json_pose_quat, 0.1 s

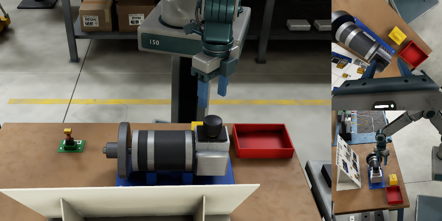R 551 203 216, 0 0 -100, -88 48 0, 60. Camera 1317 315 741, -77 -23 -60, -29 96 0
{"arm": {"position": [0.551, 0.203, 0.216], "rotation": [0.002, -0.509, 0.861, 0.002], "gripper": 0.060}}

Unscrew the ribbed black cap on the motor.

{"arm": {"position": [0.592, 0.215, 0.211], "rotation": [-0.001, -0.432, 0.902, -0.002]}}
